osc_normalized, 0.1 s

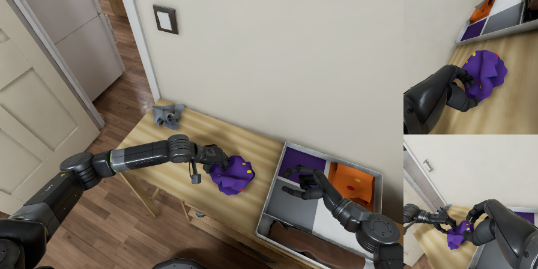R 516 -192 1000, -15 88 -46, 96 24 14, 25, tips 15 26 124, 24 67 125, 6 67 125, -10 41 66, -21 39 60. L 523 41 861, 4 -4 -100, -73 68 -5, 30, tips 15 -24 125, 24 -69 125, 6 -69 125, -10 -40 66, -22 -39 60. Base. Camera 182 -123 1613, 50 31 -81, 47 -88 -5

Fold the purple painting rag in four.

[0.000, 0.000, 0.000, 0.000, 0.000, 0.000, 0.48, 0.000, 0.000, 0.000, 0.000, 0.000, 0.000, 0.000, 0.000, 0.000, 0.000, 0.000, 0.000, 0.000, 0.000, 0.000, 0.000, 0.003, -0.005, 0.000, 0.000, 0.000, 0.38, 0.000, 0.000, 0.000, 0.000, 0.000, 0.000, 0.000, 0.000, 0.000, 0.000, 0.000, 0.000, 0.000, 0.000, 0.000, 0.000, 0.000, 0.000]
